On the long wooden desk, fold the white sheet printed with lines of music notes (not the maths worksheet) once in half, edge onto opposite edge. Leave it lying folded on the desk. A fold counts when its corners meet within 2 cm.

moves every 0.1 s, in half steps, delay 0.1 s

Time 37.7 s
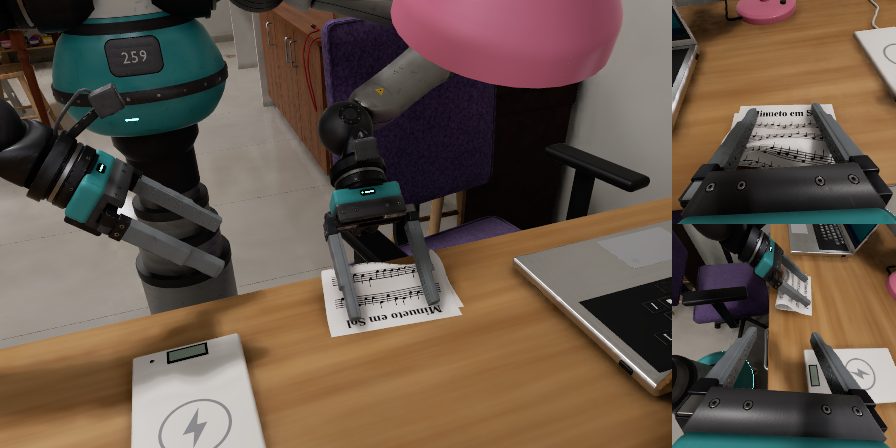C530 R468577367575564516520500402080e356530358 L515597363520562424403500475080e545537456

hold
L502504490
L504504480
L506504472502500502500
L506504472
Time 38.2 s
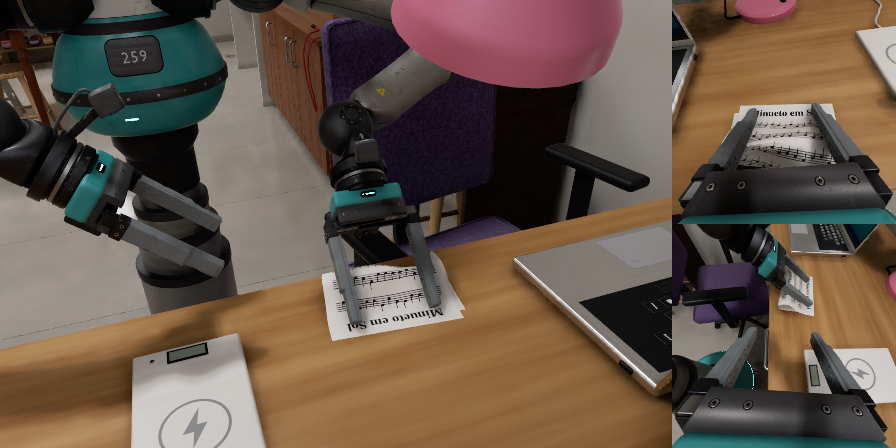C530 R468577367575564516520500402080e356530358 L515597360520562424403500475080e544539454

L504504476
L504502480
L504498488
L502492494
L502482496502500500500
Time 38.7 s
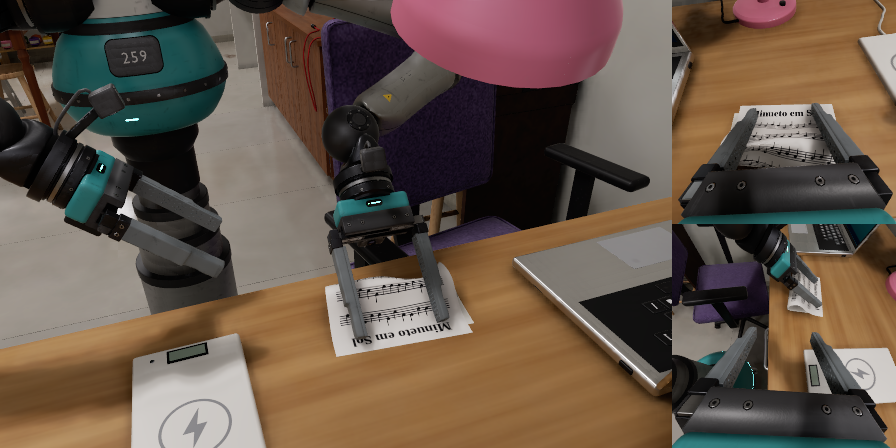C530 R468577367575564516520500402080e356530358 L516597356519563425403500475080e544540451

L502476496504500500500
L502468494508500502500
L500460496512500504500
L500452498518500504500
L500448502524500506500
